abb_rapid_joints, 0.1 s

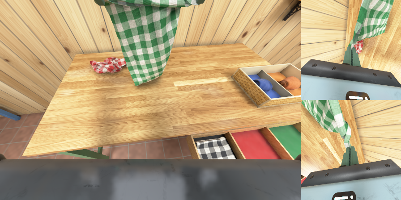R joints 143 31 -76 96 -106 95 -28, 602 -142 1184, 67 0 -74, 74 0 67, 2. L joints 149 32 -85 95 -102 88 -27, 606 145 1179, 67 0 -74, -74 0 -67, 2. Torso joints 356. Base. Head 0 55. Camera 204 0 1246, 57 0 -82, 0 -100 0
T_ROB_R: MoveAbsJ [143.4,31.0,-76.2,95.5,-106.5,94.9,-28.2], vmax, fine, tool0;
T_ROB_R: g_MoveTo 1.9;
T_ROB_L: MoveAbsJ [149.1,32.4,-85.1,95.4,-101.7,88.4,-27.5], vmax, fine, tool0;
T_ROB_L: g_MoveTo 1.9;
Set_torso [355.9];
Set_base [0.0,0.0,0.0];
Set_head [0.1,55.0];

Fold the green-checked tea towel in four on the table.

T_ROB_R: MoveAbsJ [146.8,30.8,-75.7,94.8,-109.3,93.7,-29.1], vmax, fine, tool0;
T_ROB_R: g_MoveTo 0.0;
T_ROB_L: MoveAbsJ [151.8,32.6,-83.9,94.9,-105.0,87.6,-28.3], vmax, fine, tool0;
T_ROB_L: g_MoveTo 0.0;
Set_base [0.1,-0.1,0.0];
